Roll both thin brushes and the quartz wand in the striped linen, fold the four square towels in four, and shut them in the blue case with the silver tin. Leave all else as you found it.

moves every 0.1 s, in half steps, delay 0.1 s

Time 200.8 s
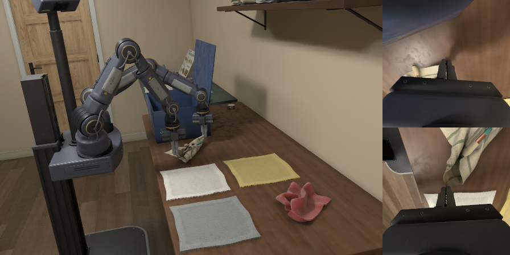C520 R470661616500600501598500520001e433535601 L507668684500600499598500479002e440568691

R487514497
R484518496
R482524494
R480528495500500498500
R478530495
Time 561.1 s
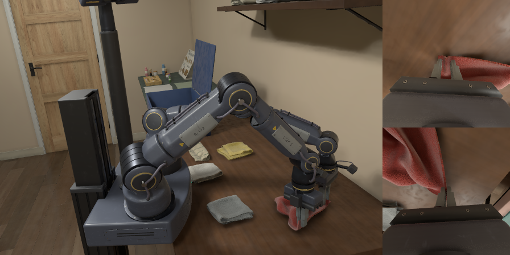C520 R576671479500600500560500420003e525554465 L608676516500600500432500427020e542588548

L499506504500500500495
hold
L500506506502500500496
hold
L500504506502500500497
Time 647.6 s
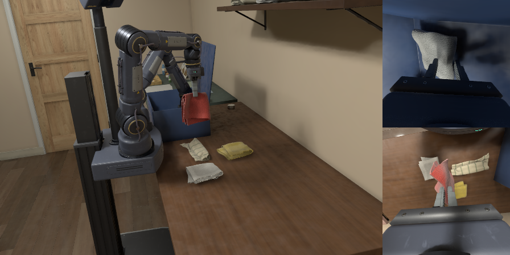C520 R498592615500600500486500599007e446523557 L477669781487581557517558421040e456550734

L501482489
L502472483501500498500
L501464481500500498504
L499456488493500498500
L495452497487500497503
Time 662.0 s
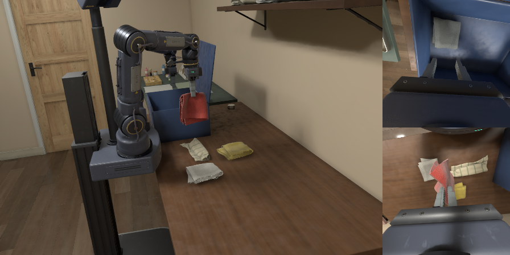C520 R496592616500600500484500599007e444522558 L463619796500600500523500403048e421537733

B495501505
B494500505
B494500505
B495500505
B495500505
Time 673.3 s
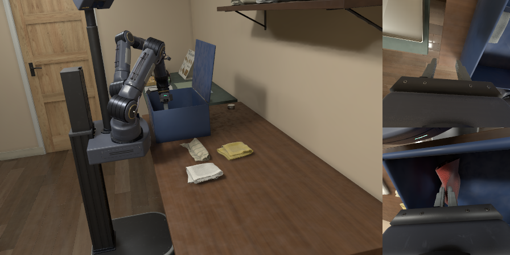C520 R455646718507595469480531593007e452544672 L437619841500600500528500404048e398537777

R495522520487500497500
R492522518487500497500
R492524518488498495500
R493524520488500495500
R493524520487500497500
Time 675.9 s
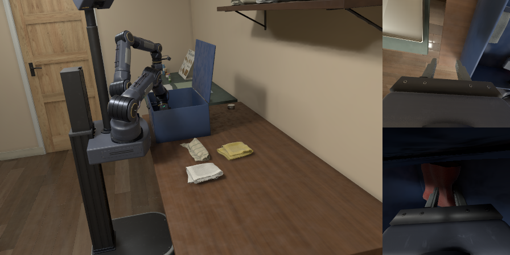C520 R451669737513581442483559579036e441583702 L437619841500600500528500404048e398537777

R498498499500500500504
hold
hold
hold
R499492502
R496482507
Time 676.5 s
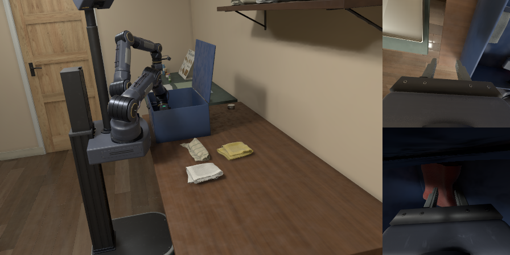C520 R451669737513581442483559579040e441583702 L437619841500600500528500404048e398537777

R495472514
R496464516502500501504
R498458509509498502500
R500454500515498502500
R505458488520500505500
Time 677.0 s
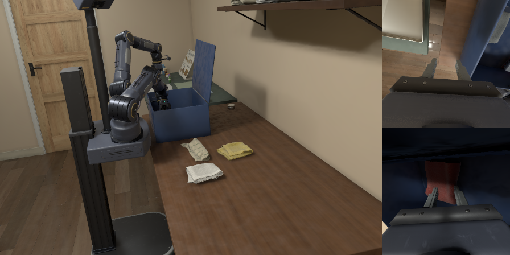C520 R451662740512582444483557580042e440580702 L437619841500600500528500404048e398537777

R508464482522502505500
R509468479522500505500
R507468480520500505503
R509468477520500505500
R509470479522500505500
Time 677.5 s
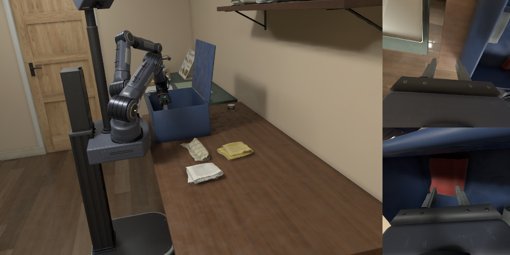C520 R453652737509591461480540589047e447561691 L437619841500600500528500404048e398537777

R509468479522500505500
R509466479522500505505
R511462477522500505500
R513458476522500505504
R516454475520500505500
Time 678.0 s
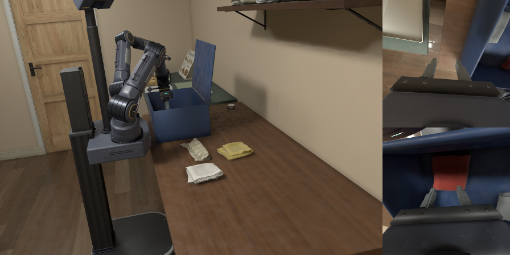C520 R456644732505598479479521595052e452547676 L437619841500600500528500404048e398537777

R518450475520500505500
R515454478518500506500
R512462481516500504504
R509472485511500503500
R505480488509500502500
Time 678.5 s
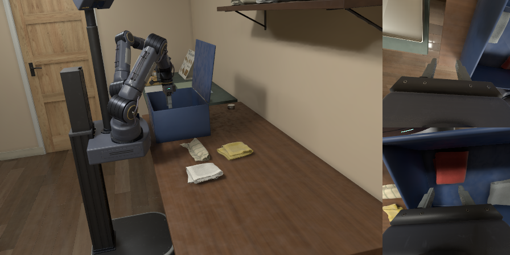C520 R460633726501600497479504598060e456537659 L437619841500600500528500404048e398537777

R502490493
hold
hold
R495504505500500500496
R491512515500500500492
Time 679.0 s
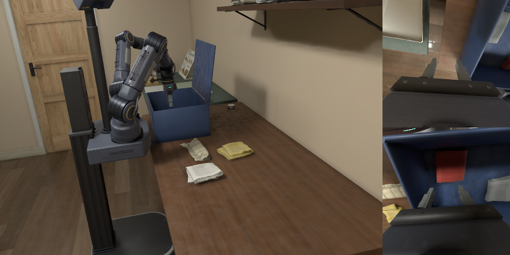C520 R461630725500600500479500598060e456536655 L437619841500600500528500404048e398537777

R486520524
R484528533
R480536542
R475542550500500500492
R474544552
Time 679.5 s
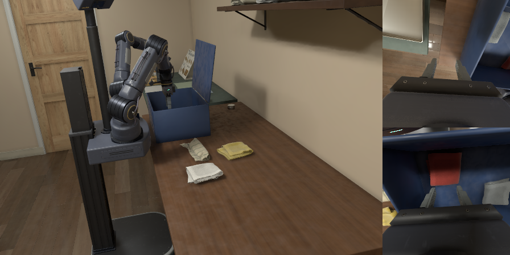C520 R457637733500600500479500598052e456540663 L437619841500600500528500404048e398537777

R472544552500500500492
R474544552
R475548550502500500492
R479556540
R483564529502500500492
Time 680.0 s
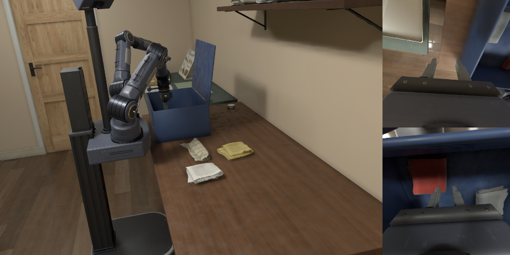C520 R451649747500600499479500598028e454551679 L437619841500600500528500404048e398537777

R487568516
R493570504500500500492
R494564500
R496552499502500500495
R496540499
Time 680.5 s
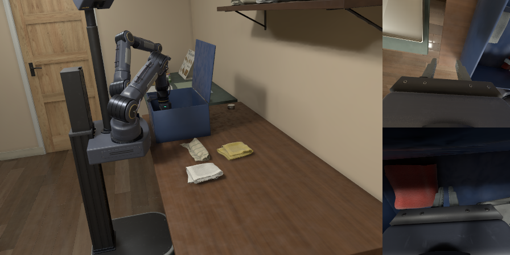C520 R449667751500600499479501598012e453562688 L437619841500600500528500404048e398537777

R498528499
R498512499
hold
hold
hold
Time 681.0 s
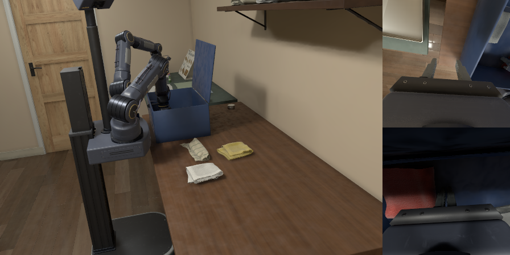C520 R448673752500600500479500598004e453566690 L437619841500600500528500404048e398537777

R499500496
R500500494
R501498489
R501498487
R501498487
R502498485
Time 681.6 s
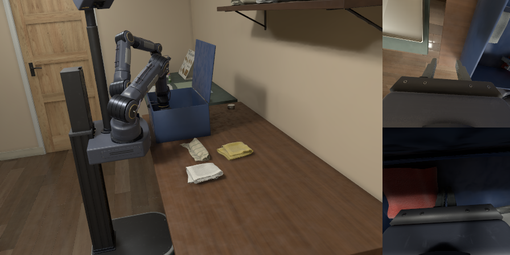C520 R448673750500600500479500598004e454565689 L437619841500600500528500404048e398537777

R502498485
R500498485
R501498487
R501498487
R503498487e494492500
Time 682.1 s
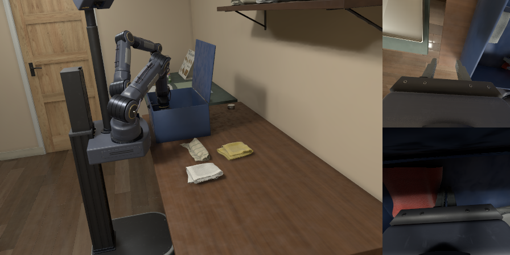C520 R449673747500600500479500598004e455563687 L437619841500600500528500404048e398537777

R500498485e494492500
R500498485500502498500e499494496
R500500485e503498495
R501500487500500500500e503498495
R503498487
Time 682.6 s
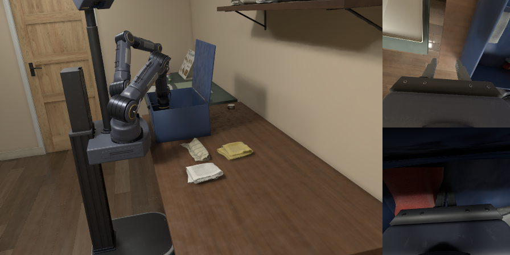C520 R450673743501600500479500598004e454561686 L437619841500600500528500404048e398537777

R502498485
R500498485
R500498485
R501500487
R501500489
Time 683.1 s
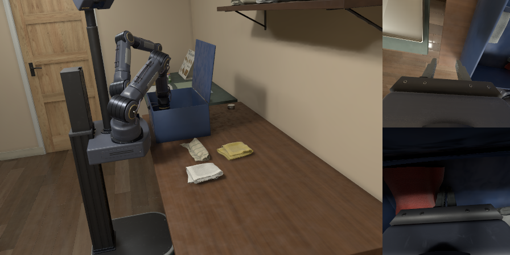C520 R450673740500600500479500598004e455560685 L437619841500600500528500404048e398537777

R502498493
R501498496
hold
hold
R495490505
R493480514500500500504
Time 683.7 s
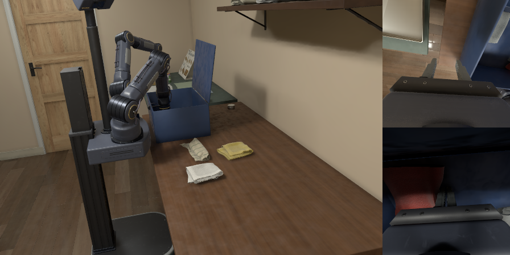C520 R451673739500600500479500598004e456559684 L437619841500600500528500404048e398537777

R495462514
R498444507500500500505
R499422502
R501410498500500500508
R508408490
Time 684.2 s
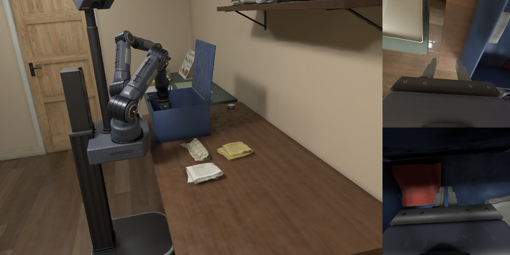C520 R450659742500600500479500598015e454554681 L437619841500600500528500404048e398537777

R515410480500500500511
R521416470
R526414464500500500510
R526414463
R526418463500500500507
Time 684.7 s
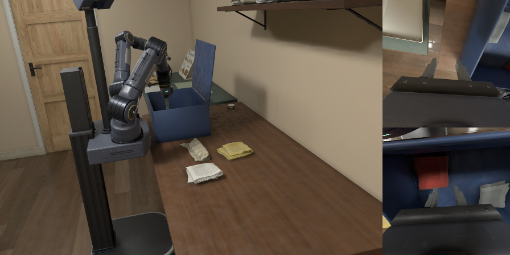C520 R456636736500600500479500598037e455542668 L437619841500600500528500404048e398537777

R523428467
R518440473498500500503
R512454481
R509468485
R506482490
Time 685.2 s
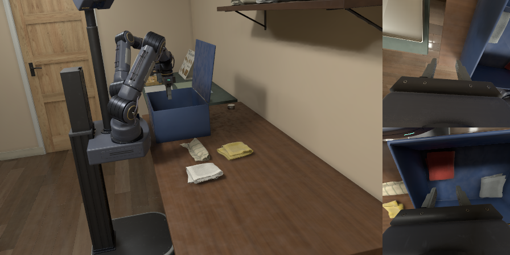C520 R460620729500600500479500598048e455536656 L437619841500600500528500404048e398537777

hold
hold
hold
R499500488500502500500 L502498483
R502498477500504500504 L506496467
R507496461500508500500 L513494447
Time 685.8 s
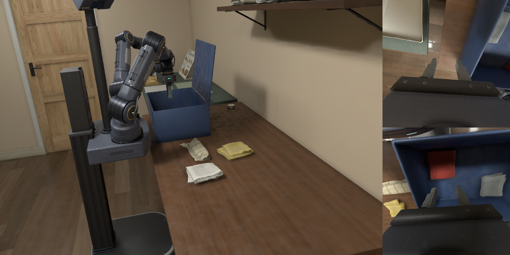C520 R461619728500600499479501598048e454535654 L437619840500600500528500404048e397537776

R510496450500510500500 L518492432500502500500
R511496439502512500500 L521492412
R513496431502512500500 L524492401500502500500
R514494426500514500500 L527492394500502500500
R516494424498516500500e484478444 L528492392500504500500
